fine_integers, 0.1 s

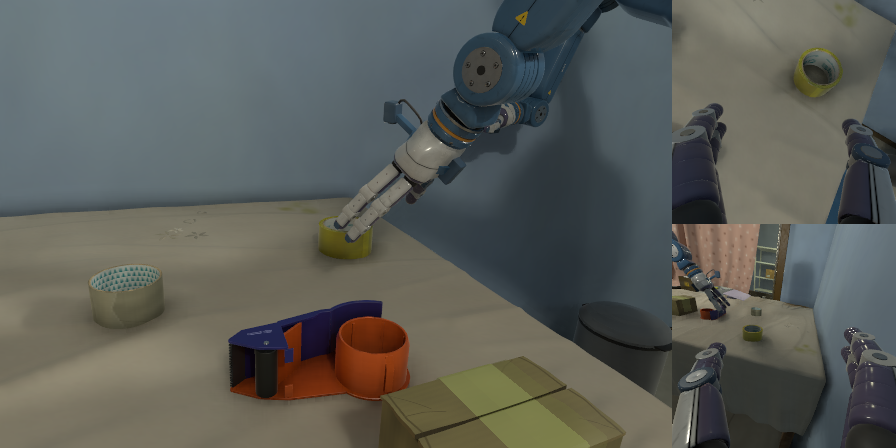R 568 -178 214, 57 82 -6, 81 -54 21, 126, tips 0 -75 146, 12 74 147, -12 74 147. L 583 335 119, 55 -26 -79, -30 -95 10, 126, tips 0 75 145, 12 -74 147, -12 -74 147. Camera 408 905 290, 38 -87 -31, -91 -41 4
56786,-17767,21401,-16469,-10985,-17305,12610,0,-7489,14559,1152,7363,14674,-1151,7363,14674,58324,33546,11905,27785,-3800,9107,12610,0,7510,14547,1151,-7405,14655,-1152,-7405,14655

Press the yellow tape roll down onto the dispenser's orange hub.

56783,-17717,21407,-16456,-10992,-17298,12610,0,-7487,14559,1152,7360,14675,-1151,7360,14675,60207,30870,11409,28117,-3668,9436,12610,0,7515,14544,1151,-7409,14653,-1151,-7409,14653
